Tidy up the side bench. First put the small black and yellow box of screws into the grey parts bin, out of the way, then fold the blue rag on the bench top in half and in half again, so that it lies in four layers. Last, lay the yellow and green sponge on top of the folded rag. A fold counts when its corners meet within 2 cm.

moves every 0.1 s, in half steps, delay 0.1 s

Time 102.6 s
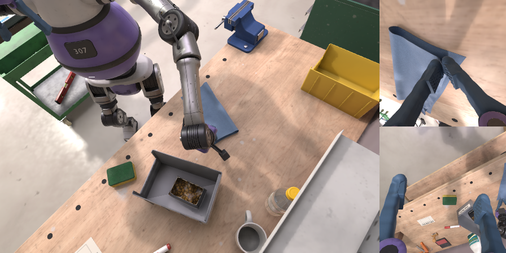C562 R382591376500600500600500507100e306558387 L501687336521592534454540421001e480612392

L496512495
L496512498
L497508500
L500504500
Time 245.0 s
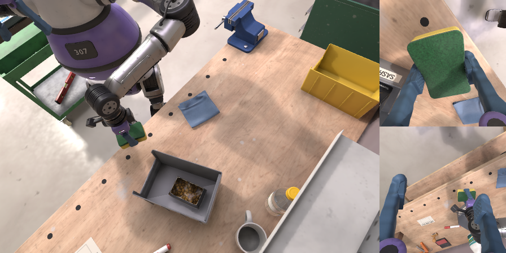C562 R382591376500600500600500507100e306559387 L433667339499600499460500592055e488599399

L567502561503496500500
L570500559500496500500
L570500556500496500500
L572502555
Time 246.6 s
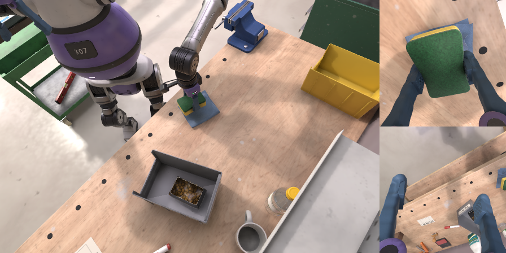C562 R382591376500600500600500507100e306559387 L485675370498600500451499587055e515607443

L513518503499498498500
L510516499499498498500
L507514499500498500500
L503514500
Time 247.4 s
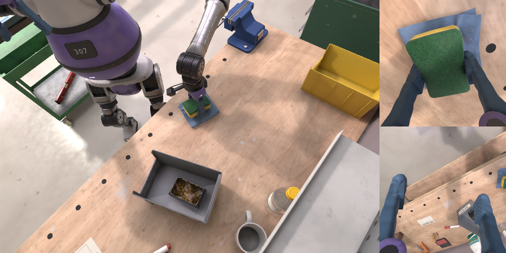C562 R382591376500600500600500507100e306559387 L487681371499600500450500586055e515608444

hold
hold
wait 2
L500502500
L502506499
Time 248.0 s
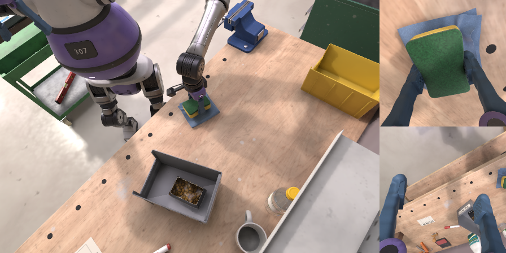C562 R382591376500600500600500507100e306559387 L487681371499600500449500586055e515608444

L503508500
L501510502
L500512500
L500512500
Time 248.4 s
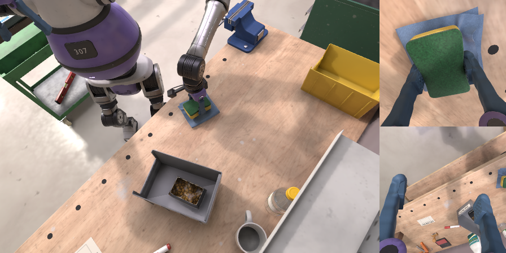C562 R382591376500600500600500507100e306559387 L488683371499600500449500586055e515608444

L500512500
L498512501
L498510501
L500510500
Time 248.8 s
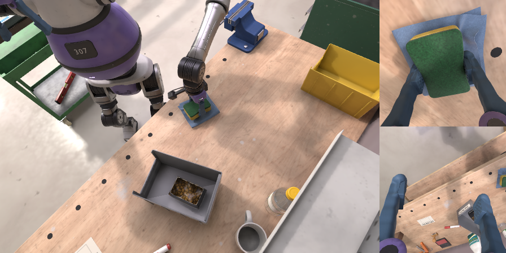C562 R382591376500600500600500507100e306559387 L488686371499600500449500586055e515609443

L500510500
Re501500502 L500508500e499494496
hold
L499500498
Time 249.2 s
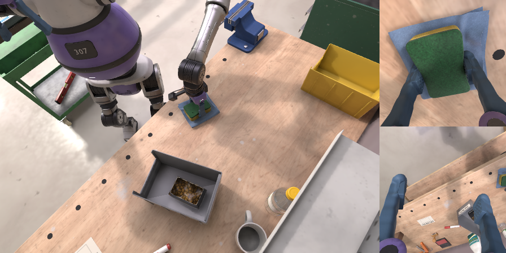C562 R382591376500600500600500507100e307559387 L488687371499600500449500586055e515608442

hold
hold
L500500500500500500511
hold
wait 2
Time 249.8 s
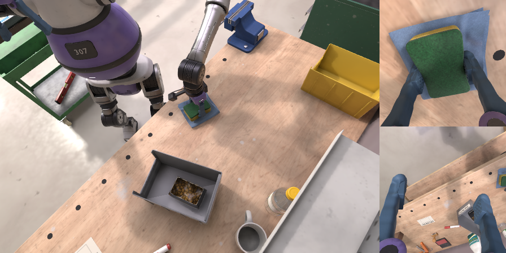C562 R382591376500600500600500507100e307559387 L488688371499600500449500586065e515608442

L500500500500500500512
hold
L500500500500500500508
hold
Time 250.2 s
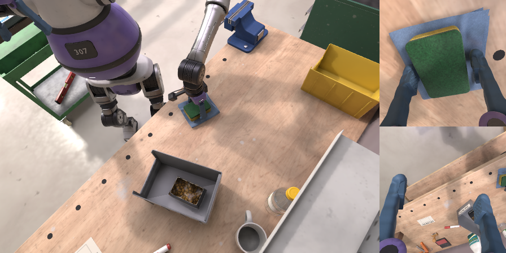C562 R382591376500600500600500507100e307559387 L488688371499600500449500586082e515608442

hold
L501498502
L503496500500500500503
L502492499
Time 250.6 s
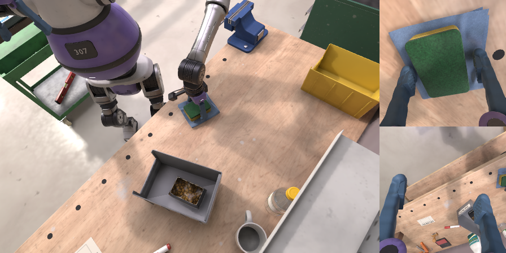C562 R382591376500600500600500507100e306559387 L488687371499600500449500586089e515608443

L499486498
L499476498
L502466499500500500505
L500456500
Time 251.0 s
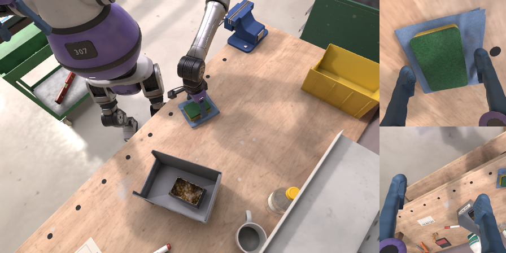C562 R382591376500600500600500507100e306559387 L488681371499600500449500586094e515607444

L497450503500500500504
L493448501
L489446499
L483448501
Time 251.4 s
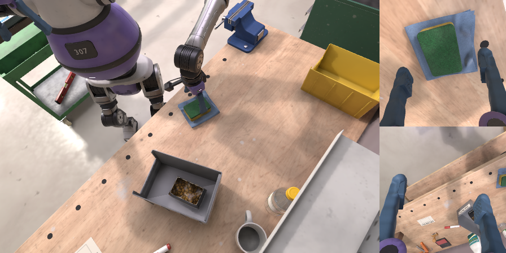C562 R382591376500600500600500507100e306559387 L486670371499600499449500586098e516606445

L474450503
L463454502
L455460499
L446470501
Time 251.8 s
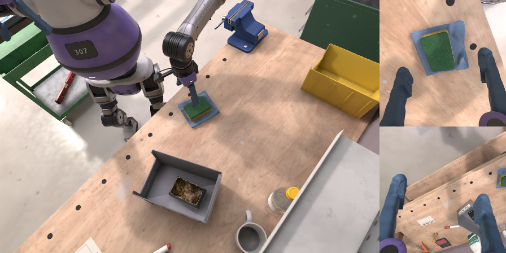C562 R382591376500600500600500507100e307559387 L478660371499600499449500586098e515604443

L440476503e491480474
L437482506
L441484505
L453490503
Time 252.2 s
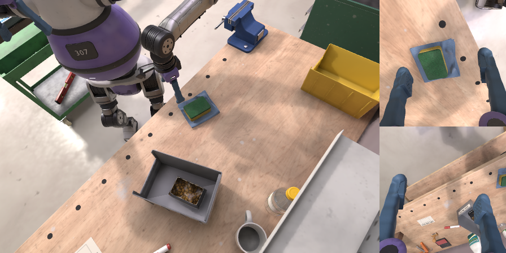C562 R382591376500600500600500507100e307559387 L465655372499600499449500586098e513600437

L469496500
L484500500
hold
hold
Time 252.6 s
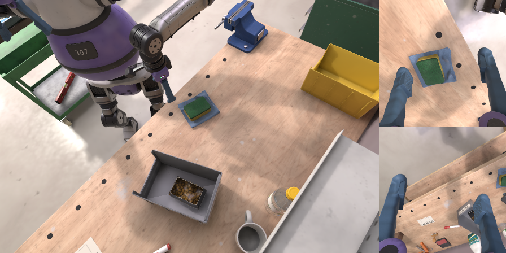C562 R382591376500600500600500507100e307559387 L461655373499600500449500586098e512599434

hold
L500500500
hold
hold
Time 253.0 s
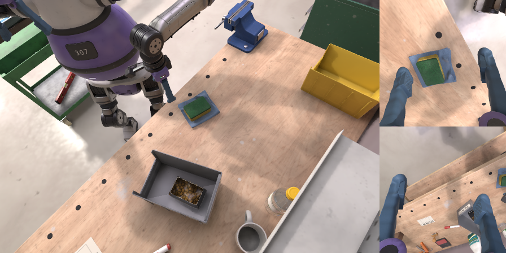C562 R382591376500600500600500507100e307559387 L461655373499600500449500586098e512599435

hold
hold
hold
hold
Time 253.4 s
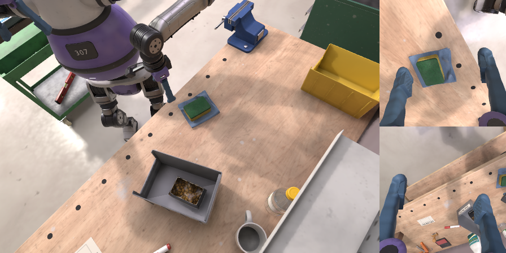C562 R382591376500600500600500507100e307559387 L461655373499600500449500586098e512599435

done
